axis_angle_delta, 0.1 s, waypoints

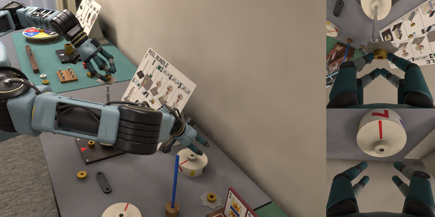R 600 -335 105, 68 -9 -73, 14 99 0, 55, tips 18 -36 131, 19 36 131, -19 35 131, -19 -35 131. L 447 -30 309, 40 -55 -73, 81 58 0, 23, tips 19 19 131, 19 -20 131, -19 -6 126, -19 6 126. Base. Camera -70 -842 768, 59 61 -53, 74 -67 5

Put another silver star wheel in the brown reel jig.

right position: 0.0 0.1 0.0; thumb: 0.0 0.1 0.0; index: 0.0 0.0 0.0; middle: 0.0 0.0 0.0; ring: 0.0 0.1 0.0
left position: -0.7 -1.5 -0.4; rotation: -0.25 0.04 -0.97 1.4; gripper: 0.8; thumb: 0.0 -1.5 -0.6; index: 0.0 2.3 -1.0; middle: 0.0 0.8 -0.4; ring: 0.0 -0.7 -0.4
base: 0.0 -0.1 0.0
